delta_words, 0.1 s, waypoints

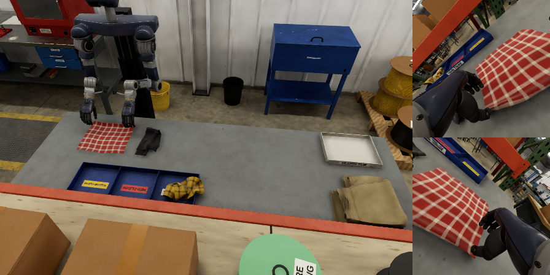R -747 1126 1321, -1 100 -9, -12 -10 -99, 50, tips 15 13 124, 20 79 125, 4 77 125, -12 74 122, -29 77 110. L -512 1126 1292, -1 100 -10, 12 10 99, 51, tips 14 -13 124, 22 -80 125, 5 -78 125, -13 -77 122, -28 -78 110. Base. Camera 1183, -1 70 71, 100 2 0

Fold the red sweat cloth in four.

R left 10 near 40 tipaway 1 cw 1 open 1t500501499i500501500m500503500r500505499l501505499 L left 11 down 2 near 44 tipaway 2 cw 1 open 1t501499501i500500501m500498501r500498500l501496500 B500500500
